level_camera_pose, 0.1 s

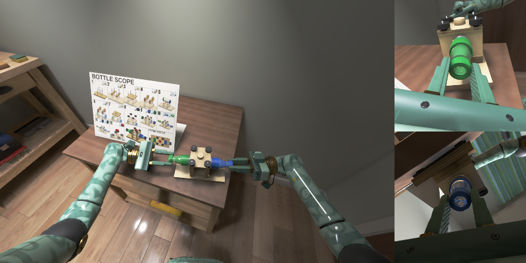R 131 508 289, -99 10 7, -10 -32 -94, 31. L -108 508 316, 99 9 -6, -9 35 -93, 31. Base. Head 3 48. Camera 1334, 0 74 67, 100 0 0
R533627322401510507490468406031 L473627329599509494491535407031 B500500500 E500500

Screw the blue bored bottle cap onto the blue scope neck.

R533627322401509505491448415030 L473627329600509495492552415030
